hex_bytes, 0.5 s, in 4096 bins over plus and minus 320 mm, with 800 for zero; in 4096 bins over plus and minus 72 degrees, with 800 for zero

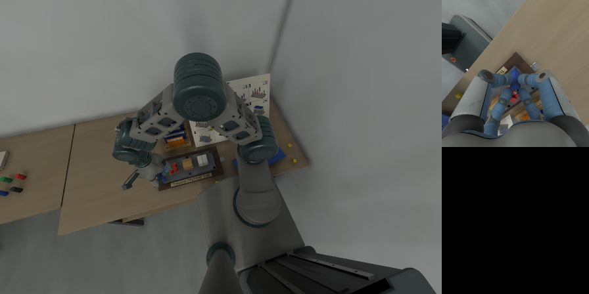R -263 671 226, 0 100 2, -28 -2 96, 23, tips 0 -21 157, 21 0 157, 0 21 157, -20 0 157. Base. Head -17 62. Camera 785, 0 88 47, 100 0 0

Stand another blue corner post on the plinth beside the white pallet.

7CC87071480080180ED978007F8801800800800800800800800800800800800800800800
